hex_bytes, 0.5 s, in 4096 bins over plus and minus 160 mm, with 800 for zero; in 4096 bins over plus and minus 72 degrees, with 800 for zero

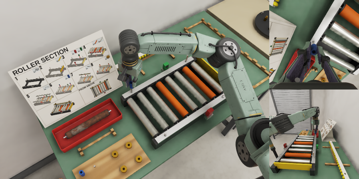R -29 820 570, 0 100 0, 90 0 -45, 15. Base. Camera 1815, -1 84 55, 100 2 0

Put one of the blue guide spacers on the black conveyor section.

7FC7FE9AB800800800EF9800800800
